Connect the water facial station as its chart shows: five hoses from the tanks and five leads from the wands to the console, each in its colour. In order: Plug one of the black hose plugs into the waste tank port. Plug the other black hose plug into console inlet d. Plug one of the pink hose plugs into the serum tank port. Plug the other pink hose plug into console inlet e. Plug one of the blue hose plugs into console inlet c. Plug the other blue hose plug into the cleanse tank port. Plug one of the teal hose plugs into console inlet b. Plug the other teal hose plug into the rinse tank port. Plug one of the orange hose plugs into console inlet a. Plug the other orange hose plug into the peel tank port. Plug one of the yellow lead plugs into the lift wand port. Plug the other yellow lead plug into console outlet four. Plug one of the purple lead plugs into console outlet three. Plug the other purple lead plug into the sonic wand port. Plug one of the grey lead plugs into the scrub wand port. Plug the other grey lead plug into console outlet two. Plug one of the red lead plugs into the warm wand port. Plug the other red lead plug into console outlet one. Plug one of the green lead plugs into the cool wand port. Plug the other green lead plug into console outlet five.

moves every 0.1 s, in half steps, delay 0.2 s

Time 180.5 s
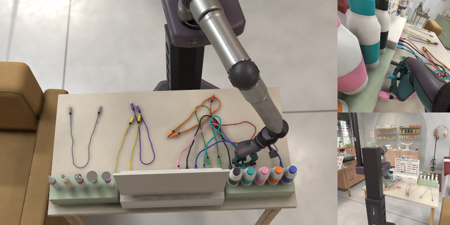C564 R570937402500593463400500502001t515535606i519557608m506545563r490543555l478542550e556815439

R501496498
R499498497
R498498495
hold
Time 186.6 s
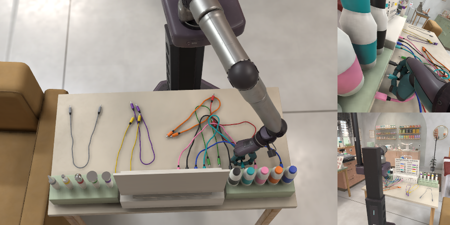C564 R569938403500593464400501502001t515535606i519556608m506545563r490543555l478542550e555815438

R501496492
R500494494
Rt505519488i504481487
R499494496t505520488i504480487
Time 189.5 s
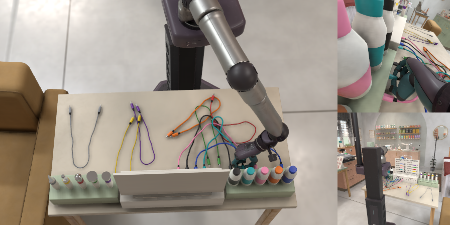C564 R569937400499593464400501504001t515535606i519557608m506545563r490543555l478542550e555816438

Rt500495501i500504500
Rt501491501i499509499m500499505r500498504l500498503
Rt501495500i498508499m500498507r500499503l501497504
Rt502496499i499504499m500499507r500498506l500499504
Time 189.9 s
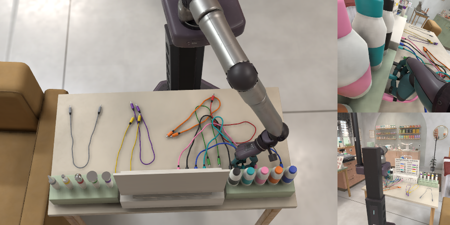C564 R570937400499593464400501503006t515532607i519560609m506545563r490543555l478542550e555816438

R500496500m500500506r500499504l501499503
R501480504t502497500i500499500
R499462510m500500503r500500502l501500502
R496446530r500500502l500500502
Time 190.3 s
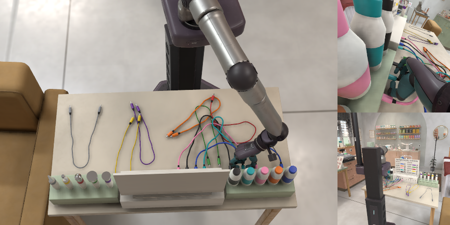C564 R569937400500593464400501503012t517528606i518567608m506543571r490541561l478540555e555816438

R484440552500504500500t500501500r500500502
R451442572500516500500r500500502l500500502
R416450583500528500500r500500502
R387460585499538502500t499501500
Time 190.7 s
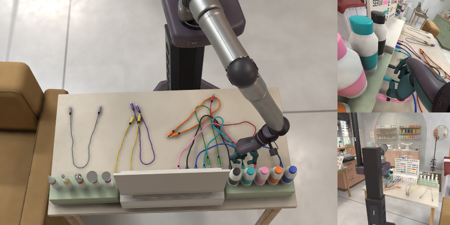C564 R569930404500593464400501504014t518526606i517566608m506543574r490541564l478539557e554808438

R371468584499544502500l501500501
R365482582499546502500
R362496578500546500500
R364510579500546500500
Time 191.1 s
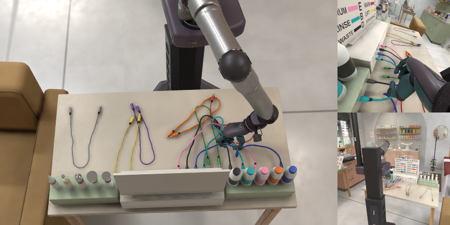C564 R552922418493593464403501523012t517527606i517566608m506543574r490541566l478539559e546797436

R366520580500546500500
R366530578500546500500
R370538575500546500500
R377542571500544500500
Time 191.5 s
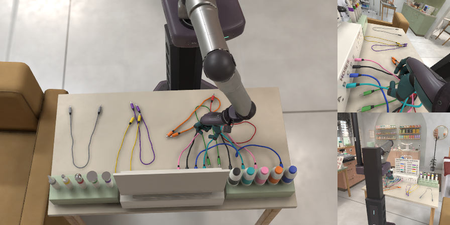C564 R529923431483593467412501548012t517528606i517566608m506543574r490541566l479539559e533794434

R389542567499538502500
R413534554499530502500
R439524540500520500500
R467514522500512500500
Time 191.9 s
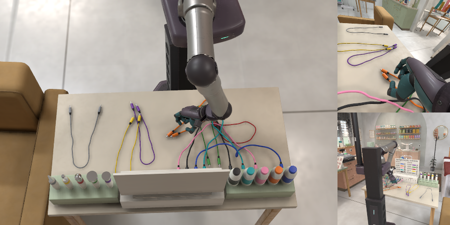C564 R507930444475593472428501569012t517528606i517566608m506543574r490541566l479539559e520799432

hold
hold
hold
hold
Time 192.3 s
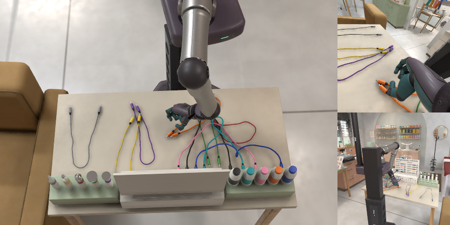C564 R499933449472593474434501575012t517528606i517566608m506543574r490541566l479539559e515802432

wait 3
R499500502
hold
hold
R490506492500498500500
R478516479
R463528461500494500500
R453536452500494500500
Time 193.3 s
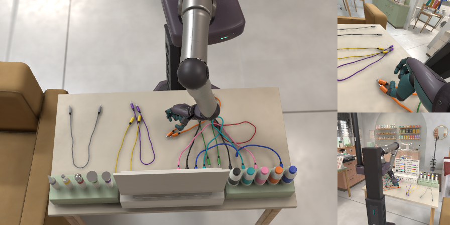C564 R498934448472593474434501575012t517528606i517566608m506543574r490541566l479539559e515803432

R458542457500494500500
R470544470
R484538486
R492528497500498500500
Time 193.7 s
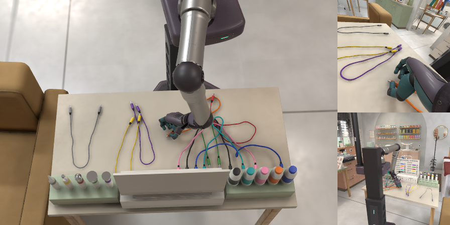C564 R491941440473593474432501573012t517528606i517566608m506543574r490541566l479539559e511807432

R497516501
hold
hold
hold
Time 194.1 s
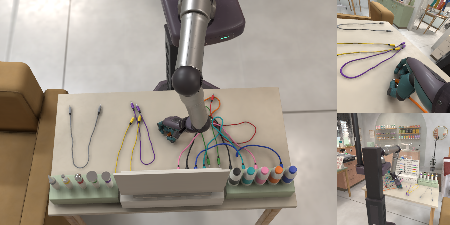C564 R490945439473593474431500572012t517528606i517566608m506543574r490541566l479539559e510813432

R492498510
R483498519
R475498527
R474500531
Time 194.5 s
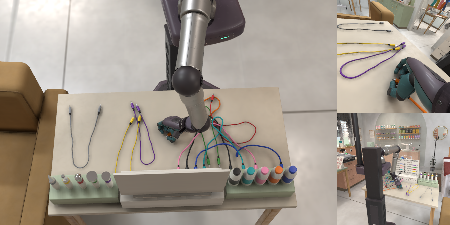C564 R490945440473593474431500572012t517528606i517566608m506543574r490541566l479539559e510813432

R473500533
R476498532
R491492520500504500500
R506486508500510500500
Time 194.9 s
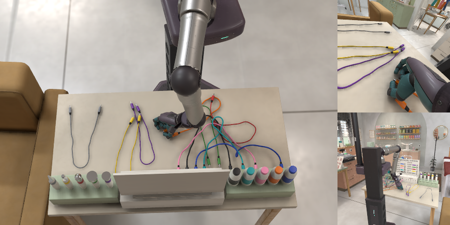C564 R485946445473593474431501572012t517528606i517566608m506543574r490541566l479539559e509813432

R522486504500520500500
R530488506500526500500
R531496509500526500500
R525502509500522500500
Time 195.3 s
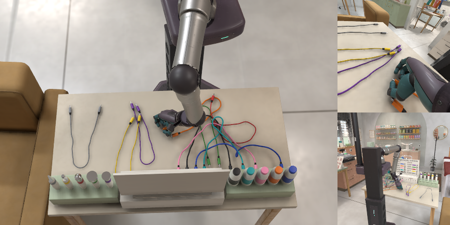C564 R486944447471593476437501577012t517528606i517566608m506543574r490541566l479539559e508811432

R515512505500514500500
R507518505500508500500
R503516503
hold
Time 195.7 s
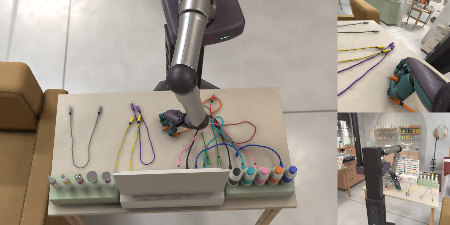C564 R490944448468593479446501584012t519528606i517566608m506543574r490541566l479539559e506812432

hold
hold
hold
R499500502
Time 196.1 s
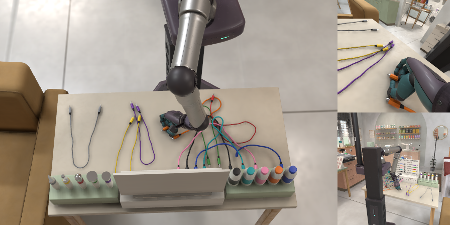C564 R490946448468593479447501585012t517528606i517566608m506543574r490541566l479539559e506814432

hold
hold
hold
Rt500504500i500495500
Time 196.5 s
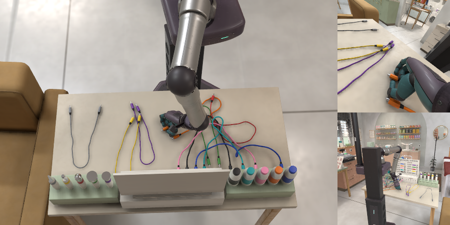C564 R490946448468593480447500585012t517528606i517566608m506543574r490541566l479539559e506814432

hold
Rt500504500i500495500
Ri501495500
Rt500502500i501495500
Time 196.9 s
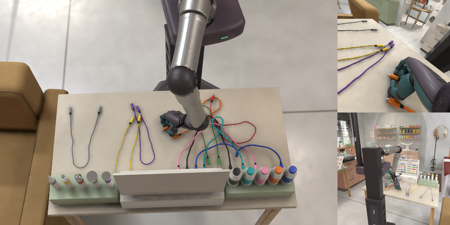C564 R490946448468593480447501585007t517531606i518562608m506543574r490541566l479539559e506814432

R499502502t500502500i501495500
Rt500502499i500496498
Rt501511494i502490493m500500498r500500498l500500498
Rt502518489i503484488m500500497r500500497
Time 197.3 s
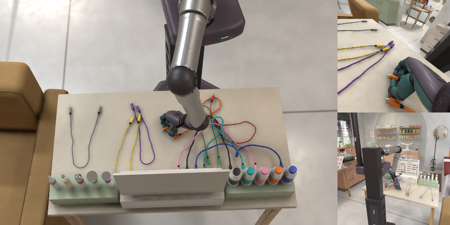C564 R490946448468593480447500585003t517533606i519558608m506543574r490541566l479539559e506814432

Rt503519489i504483488m500500497r500500497l501500497
Rt502515493i502485492m500500497r500500497
R499500502t501510496i501489495m500500497r500500497l501501498
R499502502t501508497i501491497m500500497r500500497l500500498
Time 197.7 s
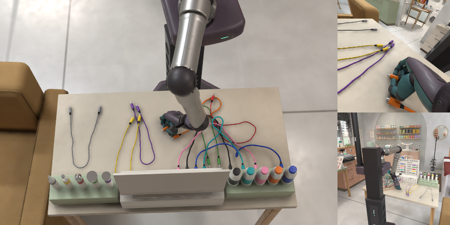C564 R490946448468593480447500585000t518535605i519557606m506543571r490540563l479539557e506814432

Rt501510495i502489495m500500497r500500497l500500498
Rt502512494i503487493m500500497l500500498
R499502502t502514492i503485491m500500497r500501497l500501498
Rt502516491i503484490m500500497l500501498
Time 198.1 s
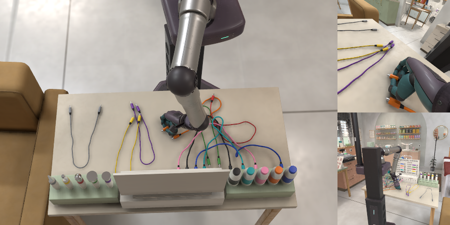C564 R490946448468593480447500585001t518535605i518557607m506543567r490540559l479540554e506814432

Rt502518490i504482489m500501498
Rt502519489i503482488r500501499l500501499
Rm500502499l500501499
Ri504482488r500501499
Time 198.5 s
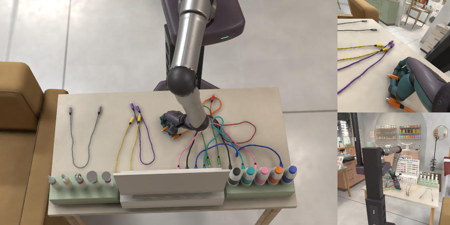C564 R490946448468593480447500585001t518535605i519557607m506544564r490541557l478541552e506814432

hold
hold
R502484501
R506462500
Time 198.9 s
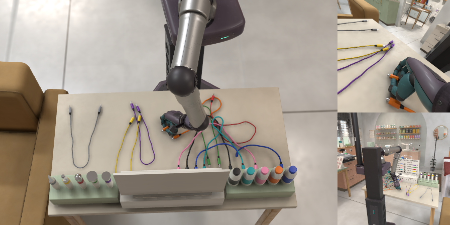C564 R490946448468593480447500585001t518535605i519557607m506545563r490542556l478542551e506814432

R522430499t503517490i504483489r499501499
R539406499500498500500t502513493i503487493m500500499l500501499
R562388505500492500500t501509496i502491496
R580380514500488500500t501510495i502490495
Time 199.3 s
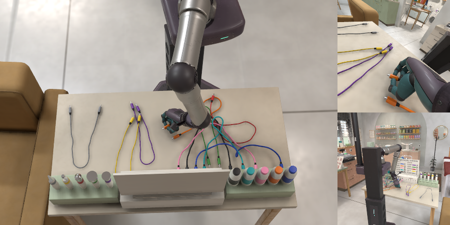C564 R492939448468593480447501585002t518535606i519557607m506545563r490543556l478542551e506809432

R590374521500486500500t502512493i503487492
R592372526500486500500t502514492i503485490m500500501l501499501
R592370526500486500500t502516491i504483489
R593372525500486500500t502518490i504482488
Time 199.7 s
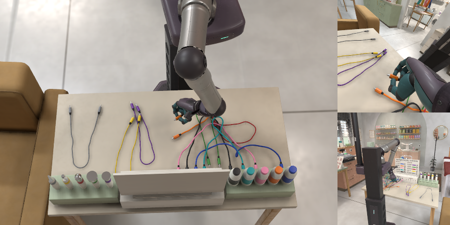C564 R506918450470593477441501581002t518535605i518557608m506545562r490543555l478543550e512791434

R596372521500484500500t502519489i504481487
R599374520500484500500
R602378517500484500500
R605380514500484500500
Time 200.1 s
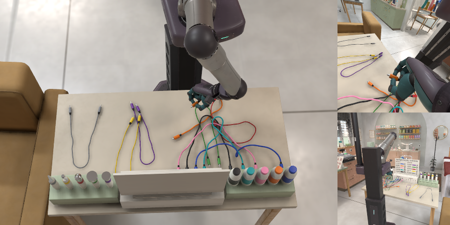C564 R522896453473593475434501575001t518535606i519557608m506545563r489543555l478542551e519772441

R609384511502484501500
R612386508502486501500
R613388504500486500500
R616390503500486500500
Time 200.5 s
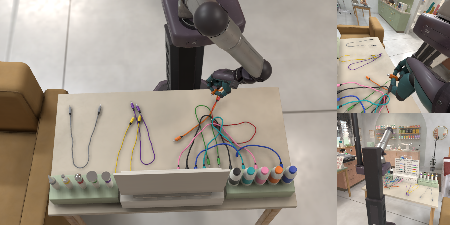C564 R541875455475593472427501569001t518535606i519557608m506545563r489543555l478542551e526758450

R621392500500484500500
R625394500500484500500e544486524
R626396498500484500500
R624396497500486500500
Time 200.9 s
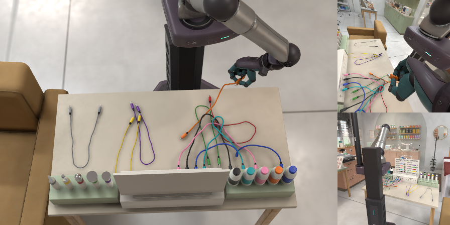C564 R561857455477593470421501562001t518535606i519556608m506545563r489543555l478542551e532750458

R625396495500486500500
R625398495500484500500
R627402490500482500500
R629414484500480500500
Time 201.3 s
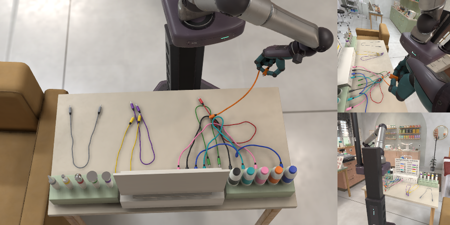C564 R583839455480593468416500555001t518535606i519556608m506545563r489543555l478542551e541749462

R629448471500476500500e598532522
R621490458501472498500e606536531
R585550445498472499500e588544516
R545600439498472499500
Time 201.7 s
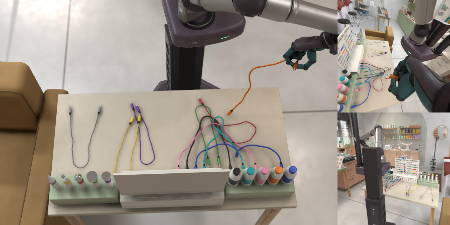C564 R605827451484593467410500544001t518535606i519557608m506545563r489543555l478542551e554753464

R504634440498476499500
R482648443499480497500
R470650447499482497500
R464650451499484497500
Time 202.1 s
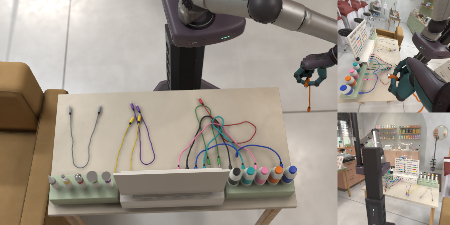C564 R613843441489593464405500530001t518535606i519556608m506545563r489543555l478542551e566761464

R464648453500484500500
R464648453500484500500
R464648453500484500500
R466646452501484498500
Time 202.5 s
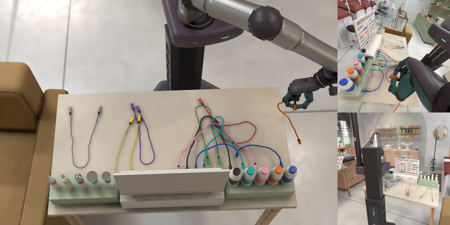C564 R608869432492593463402500521001t518535606i519557608m506545563r489543555l478542551e568772457

R466646452501484498500
R466644452501484498500
R466646452498484499500
R464646451498484499500
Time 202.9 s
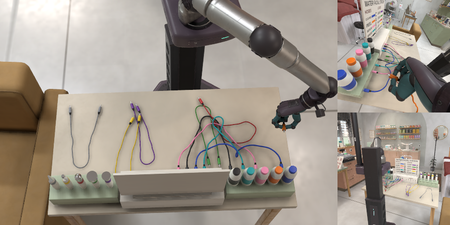C564 R603895423496593463401500512001t518535606i519557608m506545563r489543555l478542551e570786451

R465642454499486497500
R469632455501486498500
R477610456
R485586459500492500500
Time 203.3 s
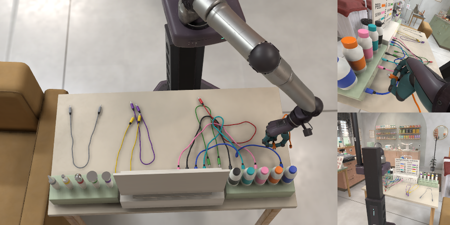C564 R598920415499593462400500503001t518535606i519557608m506545563r489543555l478542551e571804448

R491562465
R495546471
R498526482
R499512491t502515491i503485490m500500499
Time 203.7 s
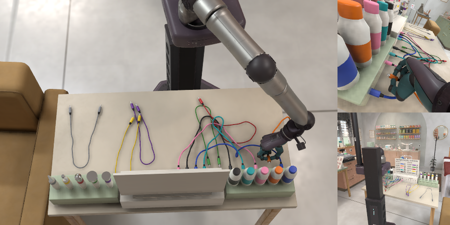C564 R595935408501593463400500499001t518535606i519557608m506545563r489543555l478542551e571819447

Rt502511494i502489493r500501499l500501499
Rt501508496i501492495
Rt501508496
Ri502491495l500499501
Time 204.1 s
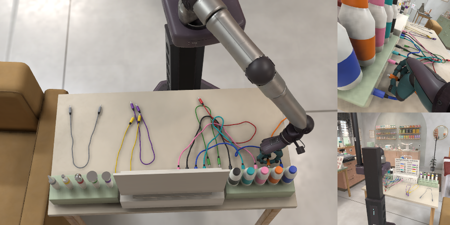C564 R596938406501593463400500498002t518535606i519557608m506545562r490544555l478542550e571823448

hold
Rm500500501r500500501
R496496501
hold
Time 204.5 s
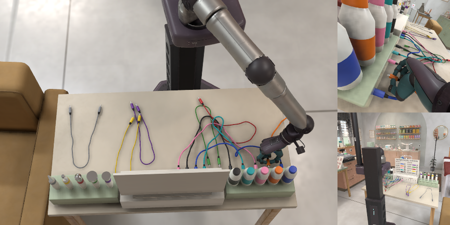C564 R596938406501593463400500498002t518534606i519557608m506545562r490544555l477542551e571823448

hold
R497498501
hold
hold
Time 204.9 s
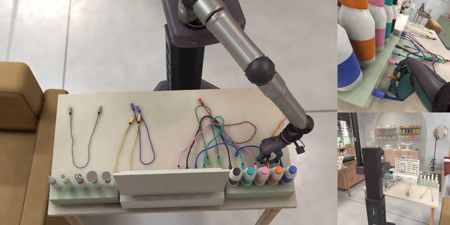C564 R595938406501593463400500498002t518534606i519557608m506545563r490544556l477542551e571823448

hold
hold
hold
hold
